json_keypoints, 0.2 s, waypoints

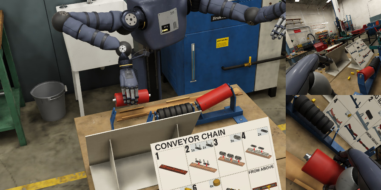R 343 -404 111, -14 -2 -99, 93 -35 -12, 56, tips 16 13 125, 21 84 125, 4 84 125, -12 84 122, -28 89 109. L 656 160 336, -9 -62 -78, -50 71 -50, 96, tips 15 12 123, 21 -106 124, 4 -106 125, -13 -107 122, -28 -104 102. Camera 1650 -1204 1079, -71 47 -53, 58 81 -7
{"right": {"points": [360.0, -401.3, 229.5, 307.6, -390.7, 115.5, 378.5, -417.4, 106.0], "thumb": [16.2, 12.8, 124.6], "index": [21.3, 83.9, 125.5], "middle": [3.8, 84.3, 125.3], "ring": [-12.3, 84.3, 121.9], "little": [-27.6, 88.7, 109.4]}, "left": {"points": [667.0, 234.3, 429.4, 626.8, 201.1, 306.7, 684.6, 119.0, 364.9], "thumb": [15.0, 12.0, 123.1], "index": [21.1, -105.7, 124.2], "middle": [4.0, -106.2, 125.3], "ring": [-12.5, -106.9, 121.5], "little": [-28.1, -104.4, 102.2]}}

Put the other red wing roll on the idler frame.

{"right": {"points": [369.4, -399.7, 244.7, 331.3, -403.3, 126.9, 389.0, -424.4, 124.9], "thumb": [19.1, 57.7, 110.2], "index": [20.6, 57.2, 120.4], "middle": [4.4, 69.8, 122.7], "ring": [-12.6, 78.5, 120.8], "little": [-27.7, 88.8, 109.4]}, "left": {"points": [666.4, 235.0, 429.5, 626.4, 201.7, 306.8, 684.2, 119.7, 365.0]}}
